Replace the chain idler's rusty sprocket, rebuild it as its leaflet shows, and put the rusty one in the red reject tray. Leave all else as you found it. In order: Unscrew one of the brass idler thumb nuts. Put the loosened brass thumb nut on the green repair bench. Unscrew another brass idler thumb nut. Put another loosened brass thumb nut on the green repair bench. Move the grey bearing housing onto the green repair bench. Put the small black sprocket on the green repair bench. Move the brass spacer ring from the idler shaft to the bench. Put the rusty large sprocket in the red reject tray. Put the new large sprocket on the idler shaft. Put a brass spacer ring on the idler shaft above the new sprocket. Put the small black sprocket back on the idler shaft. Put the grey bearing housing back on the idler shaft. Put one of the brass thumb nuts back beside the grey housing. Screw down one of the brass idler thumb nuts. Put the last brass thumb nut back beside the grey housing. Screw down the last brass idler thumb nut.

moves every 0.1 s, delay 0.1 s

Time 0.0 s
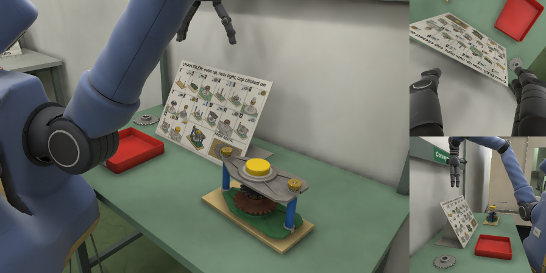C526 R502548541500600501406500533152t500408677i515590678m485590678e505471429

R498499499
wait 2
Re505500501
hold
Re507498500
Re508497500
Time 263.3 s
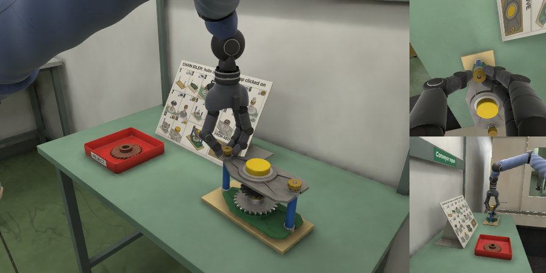C526 R515602444500600500591500541017t500480675i515519677m485520678e502481341

hold
R499498499500500500500
hold
Rt500517493i500486495m500485494
R499498499500497500500t500508497i500494498m500493498
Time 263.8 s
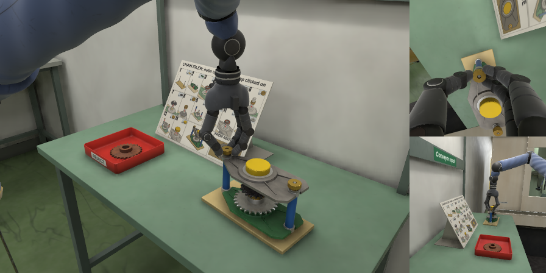C526 R515602444500600500593500537017t500480675i515519677m485519678e502481341

R499498500500494500500t500499500i500501500m500501500
R500498500500485500500t500498500i500502500m500502500
R499499499500474500500t500497500i500503500m500503500
R499499499500464500500t500497500i500503500m500504500
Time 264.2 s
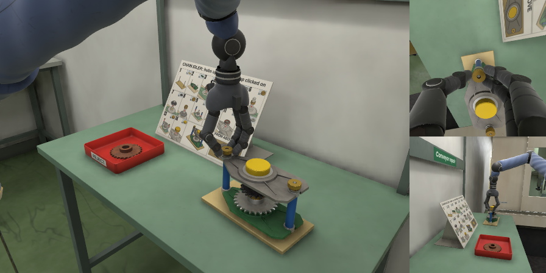C526 R515602444500600500586500551022t500477676i515522678m485521678e502480342

R500499499500457500500t500497500i500503500m500504500e500498501
R500498499500455500500t500499500
R499498499500454500500t500499500i500502500m500503500
R499498499500453500500t500498500i500502500
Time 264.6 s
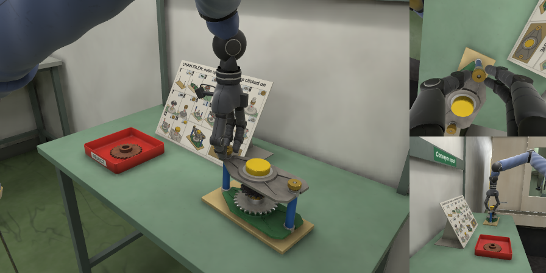C526 R515602444500600500538500593028t500474676i515525678m485525678e501478342

R499499500500453500500
R500499500500454500500
R500498500500453500500
R500498500500453500500
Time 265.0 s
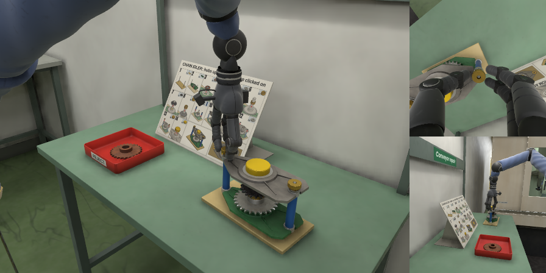C526 R515602444500600500468500595032t500472676i515526678m485527678e500475343

R500498500500453500500
R500499500501453500500t500500501
R499499500501454500500
R499499500500453500500
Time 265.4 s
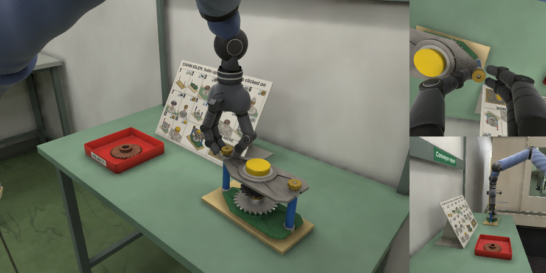C526 R516602444500600500414500551032t500472677i515526678m485527678e498471345

R499498501500453500500
R499498501500454500500
R499498501501453500500
R499499500501453500500
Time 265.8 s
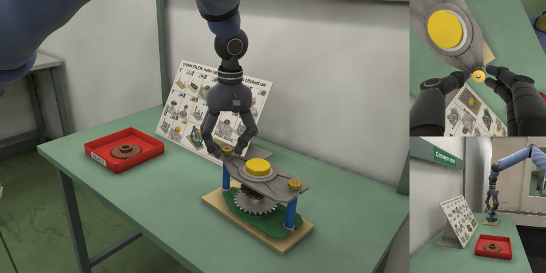C526 R515602444500600500401500483032t500472677i515526678m485527678e497468347

R498499499500452499500
R498499500500451499500
R498499500500451500500
R498498500500451500500
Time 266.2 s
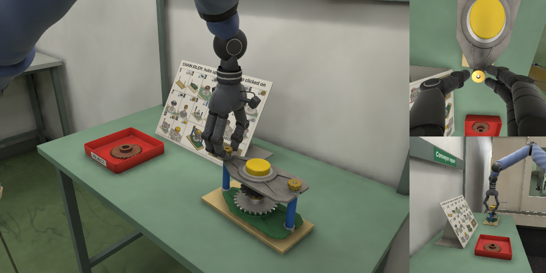C526 R515602444500600500438500421032t500472677i515526678m485527678e495464350

R498498500501451500500
R498498499500452500500
R498498499500451500500
R498499500500451500500
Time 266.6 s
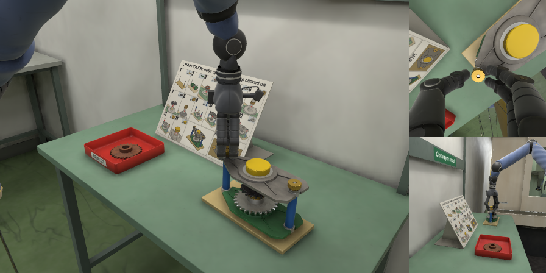C526 R515602444500600500507500400032t500472677i515526678m485527678e493459352

R498499499501451500500e498497504
R499498499501451500500
R499498498500451500500
R498498499500452500500
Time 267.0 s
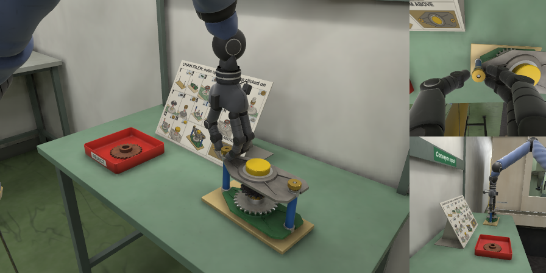C526 R515602444500600500573500432032t500472677i515526678m485527678e491456354

R498498499500456500500
R498498499500464500500
R499498499500476500500
R499498499500489500500
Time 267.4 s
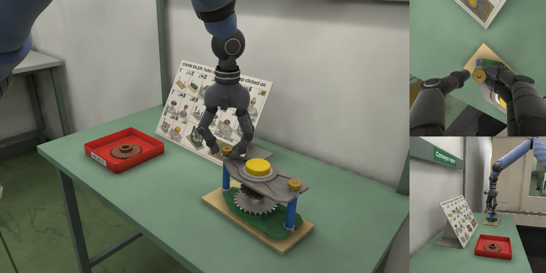C526 R515602444500600499599500485032t500472677i515526678m485527678e489452357

hold
hold
R498499500500502500500t500504500i500497500m500496500
R498499500500505500500t500512500i500489500m500488500
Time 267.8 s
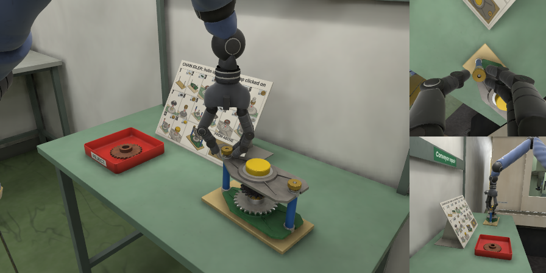C526 R515602444500600499599500490032t500472677i515526678m485527678e488451357

R498499500500511500500t500508500i500492500m500492500
R499498500500519500500t500505498i500497499m500497499
R499499501500532500500t500510494i500492496m500492496
R499499501500543500500t500518491i500486494m500486494
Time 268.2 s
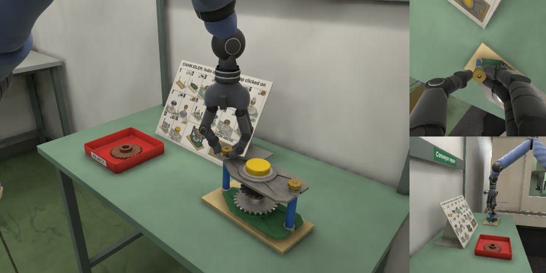C526 R515602444500600499595500468021t500479677i515522678m485522679e489452357

R500498501500547500500m500486494
R500498501500548500500t500519492i500484494m500484494
R500498501500549499500i500485495
R501498500500549499500
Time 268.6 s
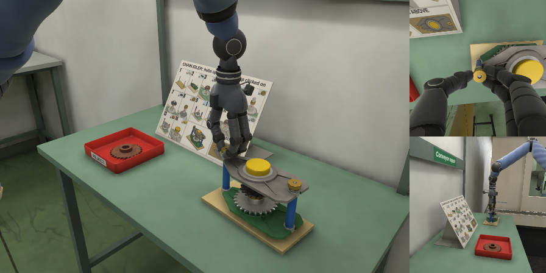C526 R515602445499600500551500414018t500480676i515521677m485520677e492457354

R501498500500549500500m500485495
R501498500500548500500
R501498499500549500500
R501498499500549499500
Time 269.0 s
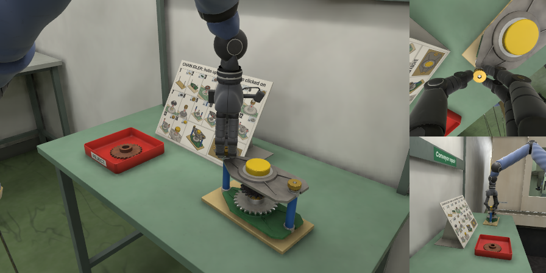C526 R515602445499600500480500402018t500480676i515521677m485521677e494461352

R500498498500549499500
R500498498500548500500
R500498498500549500500
R500498498500549500500
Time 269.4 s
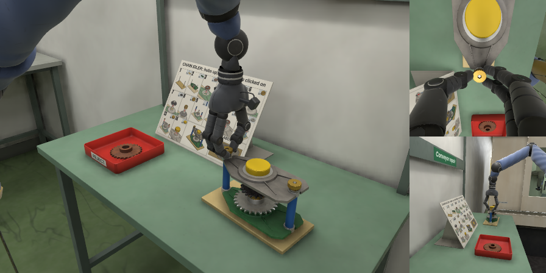C526 R516602445500600501419500441018t500480676i515521677m485521678e496465349

R499498498500549500500
R499498497500549500500
R499498498500549500500
R498498498499549500500
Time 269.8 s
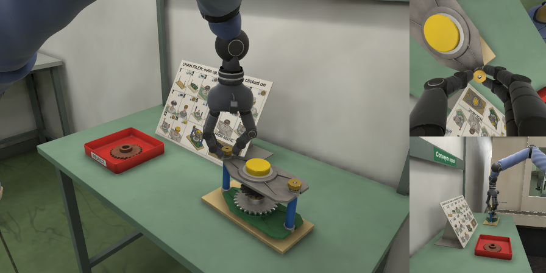C526 R516602444500600501401500512018t500480676i515521677m485521678e497469346

R498498497499548500500
R498498498500547499500
R497498498500547499500
R497498498500547500500
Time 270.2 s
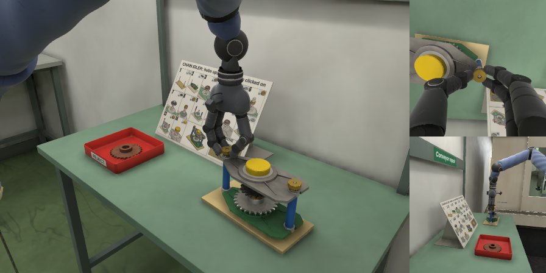C526 R516602444501600500433500574018t500480676i515521677m485520678e499472344

R497498499500547500500
R497498499500546500500
R497498499500546500500
R497498500500546500500
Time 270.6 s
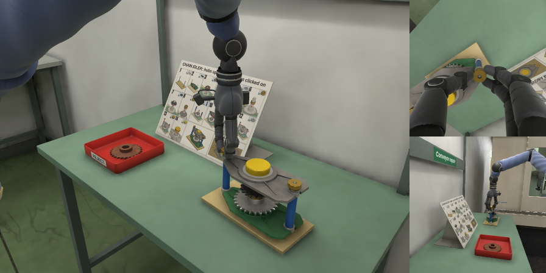C526 R516602444501600500497500600018t500481676i515521677m485520678e500476342

R497498500500546500500
R497498500500547501500
R498498500500547501500
R498498500500545500500
